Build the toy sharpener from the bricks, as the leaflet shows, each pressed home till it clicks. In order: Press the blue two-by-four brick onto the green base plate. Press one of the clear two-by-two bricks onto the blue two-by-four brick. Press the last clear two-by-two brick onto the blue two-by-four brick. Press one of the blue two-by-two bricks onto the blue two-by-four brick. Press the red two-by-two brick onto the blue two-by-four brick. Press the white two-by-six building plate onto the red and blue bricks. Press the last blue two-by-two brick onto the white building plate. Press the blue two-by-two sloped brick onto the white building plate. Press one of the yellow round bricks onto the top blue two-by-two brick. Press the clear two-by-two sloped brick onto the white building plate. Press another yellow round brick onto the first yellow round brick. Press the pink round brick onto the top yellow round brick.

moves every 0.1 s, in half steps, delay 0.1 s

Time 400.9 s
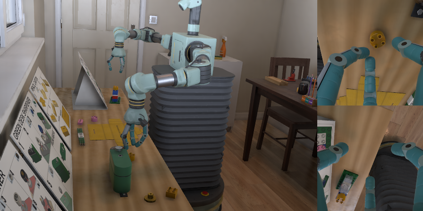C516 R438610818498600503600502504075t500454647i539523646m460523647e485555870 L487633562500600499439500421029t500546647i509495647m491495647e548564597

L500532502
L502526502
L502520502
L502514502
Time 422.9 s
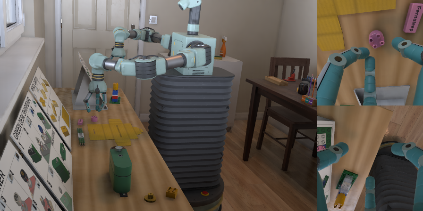C516 R438611818498600503600502504075t500454647i539523646m460523647e485555870 L432633665500600500422500437028t500546646i508495647m491495647e492569627

L506530503
L506524503
L504518501
hold
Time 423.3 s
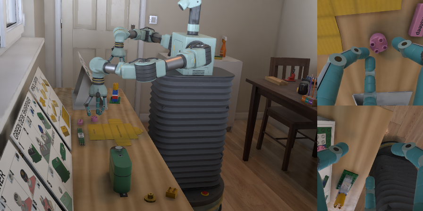C516 R438611818498600503600502504075t500454647i539523646m460523647e485555870 L432638665500600500423500436028t500546646i508495647m491495647e492573628

L502504498
hold
hold
hold
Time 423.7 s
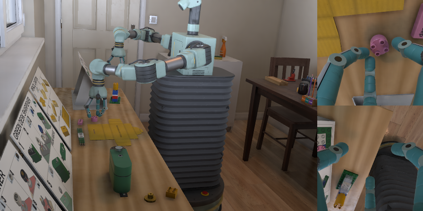C516 R438611818498600503600502504075t500454647i539523646m460523647e485555870 L433640665500600500423500436028t500546646i508495647m491495647e492574628

L500500498
L500504498
L498508498
L498512498
L498514498
L498514498
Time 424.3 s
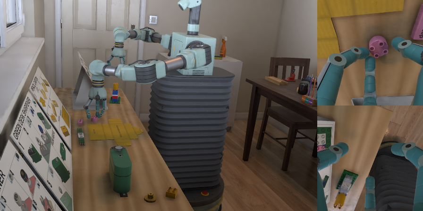C516 R438611818498600503600502504075t500454647i539523646m460523647e485555870 L432641665500600500423500436028t500546646i508495647m491495647e492574628

L500512498
L500510498
L502506500
hold
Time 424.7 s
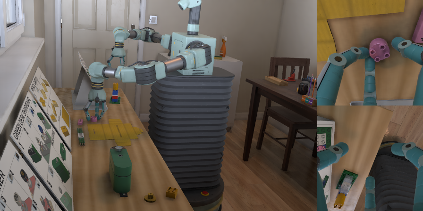C516 R438611818498600503600502504075t500454647i539523646m460523647e485555870 L432644665500600500423500436028t500546646i508495647m491495647e492576629

hold
hold
Lt500490500
Lt500488500
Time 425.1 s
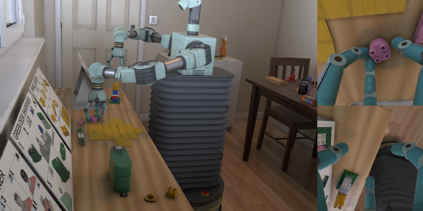C516 R438611818498600503600502504075t500454647i539523646m460523647e485555870 L432644665500600500423500436028t500546646i508495647m491495647e492576629

hold
Lt500493500
Lt500491499i501503499
Lt500488499i501505499m501502500
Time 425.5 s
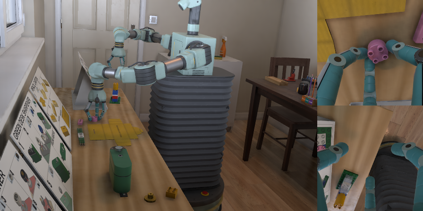C516 R438611818498600503600502504075t500454647i539523646m460523647e485555870 L432644665500600500423500436022t500536647i508493647m491494647e492576629

Lt500487498i500507498m501504499
Lt500488496i499509497m501506498
Li498511496m501507497
hold
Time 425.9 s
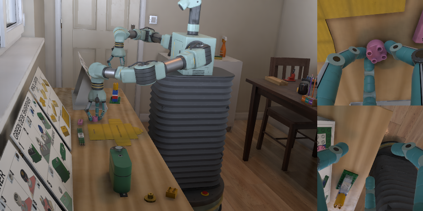C516 R438611818498600503600502504075t500454647i539523646m460523647e485555870 L432644665500600500423500436022t500534647i510493647m492493647e492576629

hold
hold
Lt500497499i498502499m502502499
Lt500491497i491506495m508505495
Lt500485495i486509491m513508491
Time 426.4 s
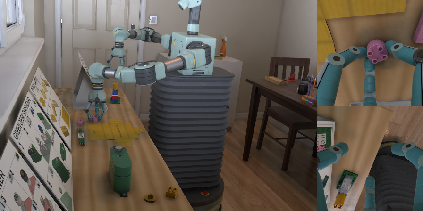C516 R438611818498600503600502504075t500454647i539523646m460523647e485555870 L432644665500600500423500436022t500535647i510494647m492494646e492576629

Lt500483495i485511490m515510490
Lm514510491
Lm513510491
Lt500484495
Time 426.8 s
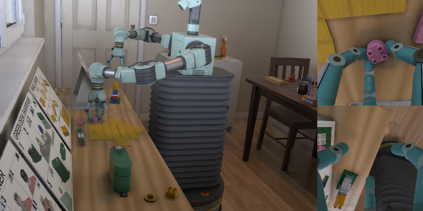C516 R438611818498600503600502504075t500454647i539523646m460523647e485555870 L432644665500600500423500436019t500534647i508493646m493494645e492576629

L500494498
L501490496i487512490
L501486496
L502484498
L502488498
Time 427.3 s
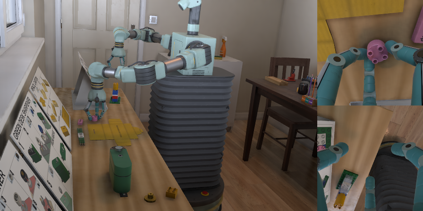C516 R438611818498600503600502504075t500454647i539523646m460523647e485555870 L431643665500600500423500436019t500535647i508493646m493495645e492576629

hold
Li488513491m512511491
hold
hold
L504484501
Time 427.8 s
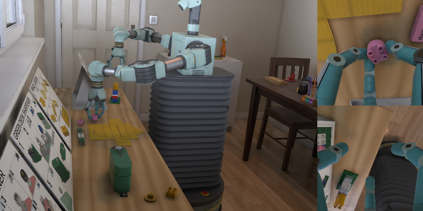C516 R438611818498600503600502504075t500454647i539523646m460523647e485555870 L431642664500600500423500436019t500535647i508494646m493495645e492575629

L508470502
L515448507500502500500
L522436514
L535430529500508500500
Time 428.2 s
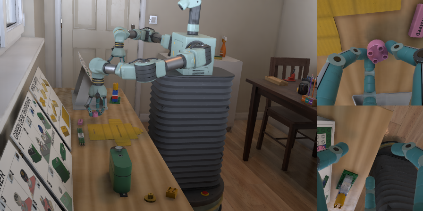C516 R438611818498600503600502504075t500454647i539523646m460523647e485555870 L433637665500600500423500436019t500535647i508494646m493495645e492573628

L548432544500512500500
L562438559498518500500e501476496
L568444570498522502500
L568446579498524500500i489514491m511511492
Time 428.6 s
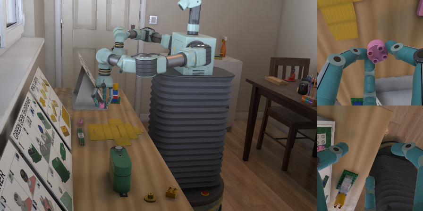C516 R438611818498600503600502504075t500454647i539523646m460523647e485555870 L440626673500600499418499442019t500535647i508494646m493495645e493567626

L565448582498524500500
L556454586498524500500
L545460590498524500500
L530466598500526500500
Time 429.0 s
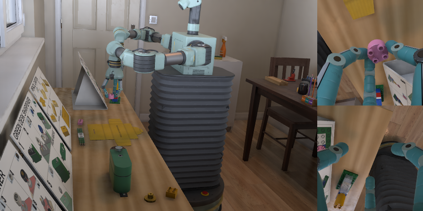C516 R438611818498600503600502504075t500454647i539523646m460523647e485555870 L450618687499600497411498454019t500535647i508494646m494495645e490563629

L518470603500528500500
L511472610500528500500
L508472614498528502500
L508476616498528502500
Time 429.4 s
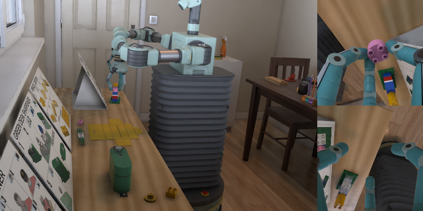C516 R438611818498600503600502504075t500454647i539523646m460523647e485555870 L453614705498600497405498469019t500535647i508495646m494495645e482559640

L506478615498528502500
L504486615500526500500m509511493
L500492612500522500500
L491496610
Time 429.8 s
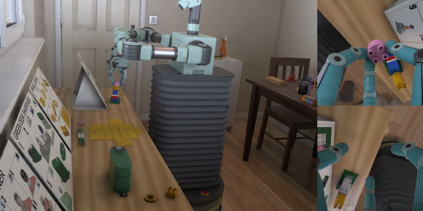C516 R438611818498600503600502504075t500454647i539523646m460523647e485555870 L453611725498600496401497484019t500535647i508495646m493496645e474555657

L482498611500508502500
L478502610i490513492
L479504608e488512612
L480504600
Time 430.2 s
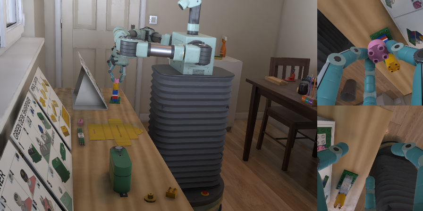C516 R438611818498600503600502504075t500454647i539523646m460523647e485555870 L450611743497600495401497489019t500535647i508495646m493496645e469554675

L485500589502500500500
L489500569
L492498549
L496498530
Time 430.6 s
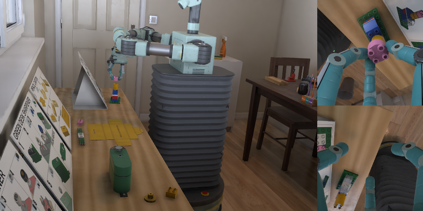C516 R438611818498600503600502504075t500454647i539523646m460523647e485554870 L447612758498600496401497489019t500535647i508495646m493496645e469555692

hold
hold
hold
Li491514492m508511493
hold
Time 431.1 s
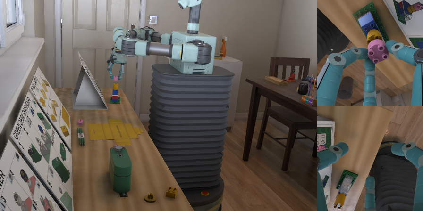C516 R438611818498600503600502504075t500454647i539523646m460523647e485554870 L446612761497600496401497489019t500536647i508495646m493496645e469555696

L502498498
L505502497
L505506497500500502500
L507512497
L507514497502500502500
L506516499
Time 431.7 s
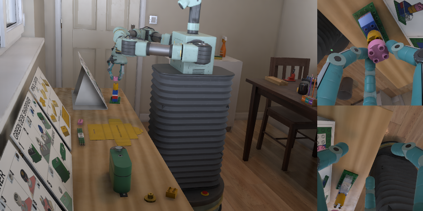C516 R438611818498600503600502504075t500454647i539523646m460523647e485554870 L446613761496600496401496489019t500536647i508495646m493496645e469556695

L504514499
L504510499500500502500
L504506499
hold
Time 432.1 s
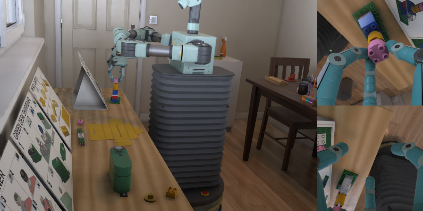C516 R438611818498600503600502504075t500454647i539523646m460523647e485554870 L447616761496600497401496489019t500536647i508495646m493496645e469558695

hold
Lt500482494i492513492m507510494
hold
hold
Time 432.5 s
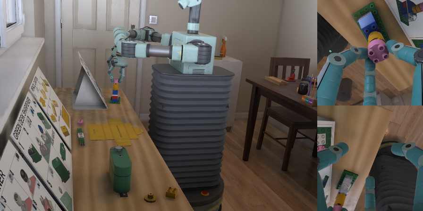C516 R438611818498600503600502504075t500454647i539523646m460523647e485554870 L447616761495600496401495489019t500536647i508495646m493496645e469558695

L503498496
L503500496
hold
L502502498
hold
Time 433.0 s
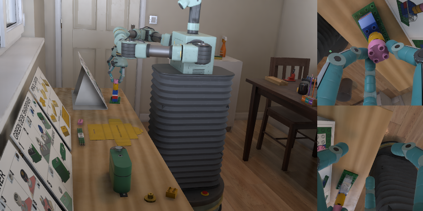C516 R438611818498600503600502504075t500454647i539523646m460523647e485554870 L447617760495600496401495489019t500536647i508495646m493496645e469559695

L502502498
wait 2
L502502498t500473489i485517487m514515488
L502504498t500470488i483518485m516516486
L502508500t500473490m516516486
L502510500i483518485
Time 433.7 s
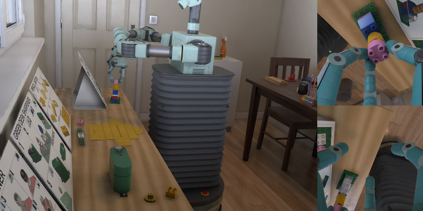C516 R438611818498600503600502504075t500454647i539523646m460523647e485554870 L447617760495600496401495489019t500535647i508495645m494496645e469559695

L502514500
L502516498m515516487
L502514498
L502514498
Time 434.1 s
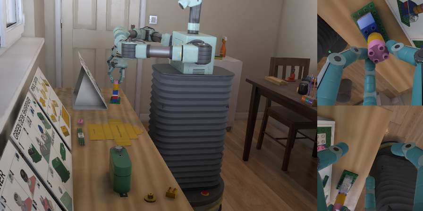C516 R438611818497600503600502504075t500454647i539523646m460523647e485554870 L447618761495600496401494489018t500536647i508495645m494497645e469560695

hold
L500514498
Lt500474491i476514482m522513483
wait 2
L503512496500500498500
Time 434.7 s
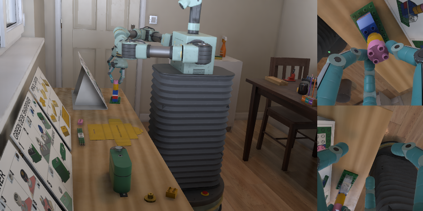C516 R438611818497600503600502504075t500454647i539523646m460523647e485554870 L447618761494600496401494489017t500535646i506494645m495496644e469560695

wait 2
L503508496500500498500
L502502498
L502500498
L500498498
L502496498
